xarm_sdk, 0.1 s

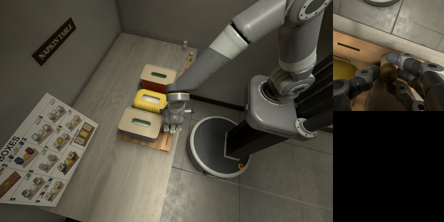R 501 227 102, -1 4 -100, -30 95 4, 27, tips 0 -26 175, 30 4 176, 0 24 178, -30 4 176. Base. Camera 490 553 836, 7 -48 -88, -96 -26 7
arm.set_servo_cartesian([501.0, 227.0, 102.2, 177.9, 0.1, -162.6])
arm.set_gripper_position(148)
arm.move_thumb(0.0, -26.1, 175.3)
arm.move_index(30.3, 4.5, 176.2)
arm.move_middle(0.0, 23.8, 178.2)
arm.move_ring(-30.3, 3.9, 176.2)
base.move(0.0, 0.0, 0.0)

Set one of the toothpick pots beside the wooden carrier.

arm.set_servo_cartesian([500.9, 227.2, 97.0, 177.9, 0.1, -162.7])
arm.set_gripper_position(65)
arm.move_thumb(0.0, -20.4, 173.3)
arm.move_index(30.3, 4.9, 176.0)
arm.move_middle(0.0, 15.1, 175.4)
arm.move_ring(-30.3, 3.7, 176.3)
